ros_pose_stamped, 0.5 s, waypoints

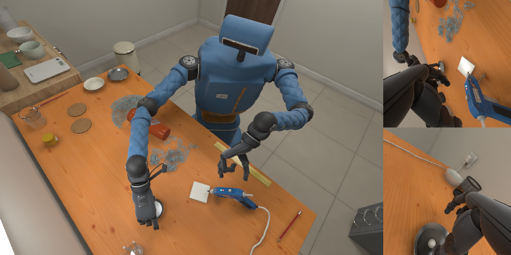R 825 -386 38, 11 2 -99, 97 20 12, 45, tips 17 4 122, 27 87 122, 6 44 75, -13 40 67. L 721 -96 171, 74 6 -67, 19 94 29, 46, tips 17 -4 123, 27 -88 125, 6 -44 74, -13 -40 66. Camera 958 -276 789, -59 5 -81, 1 100 5
right_pose: {position: {x: 0.8255, y: -0.3859, z: 0.0376}, orientation: {x: 0.630, y: 0.774, z: 0.046, w: 0.036}}
right_gripper: {position: 0.0448}
right_thumb: {thumb_x: 0.0171, thumb_y: 0.0039, thumb_z: 0.1224}
right_index: {index_x: 0.0273, index_y: 0.0866, index_z: 0.1222}
right_middle: {middle_x: 0.0056, middle_y: 0.0439, middle_z: 0.0749}
right_ring: {ring_x: -0.0131, ring_y: 0.0402, ring_z: 0.0670}
left_pose: {position: {x: 0.7214, y: -0.0962, z: 0.1710}, orientation: {x: 0.145, y: 0.902, z: 0.094, w: 0.396}}
left_gripper: {position: 0.0460}
left_thumb: {thumb_x: 0.0168, thumb_y: -0.0036, thumb_z: 0.1231}
left_index: {index_x: 0.0274, index_y: -0.0884, index_z: 0.1248}
left_middle: {middle_x: 0.0056, middle_y: -0.0438, middle_z: 0.0745}
left_ring: {ring_x: -0.0131, ring_y: -0.0401, ring_z: 0.0665}

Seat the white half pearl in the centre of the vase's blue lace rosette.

right_pose: {position: {x: 0.8096, y: -0.3869, z: 0.0411}, orientation: {x: 0.629, y: 0.777, z: -0.014, w: -0.014}}
right_gripper: {position: 0.0148}
right_thumb: {thumb_x: 0.0172, thumb_y: 0.0246, thumb_z: 0.1075}
right_index: {index_x: 0.0256, index_y: 0.0654, index_z: 0.1087}
right_middle: {middle_x: 0.0056, middle_y: 0.0437, middle_z: 0.0754}
right_ring: {ring_x: -0.0131, ring_y: 0.0405, ring_z: 0.0675}
left_pose: {position: {x: 0.7213, y: -0.0961, z: 0.1711}, orientation: {x: 0.145, y: 0.902, z: 0.094, w: 0.396}}
left_gripper: {position: 0.0462}
left_thumb: {thumb_x: 0.0168, thumb_y: -0.0033, thumb_z: 0.1232}
left_index: {index_x: 0.0275, index_y: -0.0882, index_z: 0.1248}
left_middle: {middle_x: 0.0056, middle_y: -0.0438, middle_z: 0.0743}
left_ring: {ring_x: -0.0132, ring_y: -0.0401, ring_z: 0.0662}
